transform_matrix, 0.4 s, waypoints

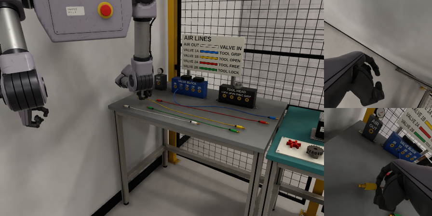R 413 -361 25, 0 1 -100, 25 -97 -1, 0, tips 14 38 107, 21 53 108, 5 44 63, -12 42 56, -28 40 51. L 181 188 120, 28 -78 -56, -11 -60 79, 5, tips 16 -32 108, 22 -61 109, 5 -44 74, -11 -40 66, -27 -37 60. Base. Camera -881 142 559, 83 -40 -39, -44 -90 -2
right matrix: 0.969 0.247 0.002 0.413 0.247 -0.969 0.009 -0.361 0.004 -0.008 -1.000 0.025; gripper: 0.000; thumb: 0.014 0.038 0.107; index: 0.021 0.053 0.108; middle: 0.005 0.044 0.063; ring: -0.012 0.042 0.056; little: -0.028 0.040 0.051
left matrix: 0.955 -0.110 0.276 0.181 0.157 -0.600 -0.784 0.188 0.252 0.792 -0.556 0.120; gripper: 0.005; thumb: 0.016 -0.032 0.108; index: 0.022 -0.061 0.109; middle: 0.005 -0.044 0.074; ring: -0.011 -0.040 0.066; little: -0.027 -0.037 0.060
base: 0.000 0.000 0.000

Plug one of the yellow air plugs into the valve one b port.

right matrix: 1.000 0.017 -0.020 0.404 0.019 -0.995 0.093 -0.401 -0.018 -0.093 -0.995 0.052; thumb: 0.017 0.048 0.103; index: 0.020 0.043 0.102; middle: 0.005 0.045 0.063; little: -0.027 0.040 0.051
left gripper: 0.006; middle: 0.005 -0.044 0.075
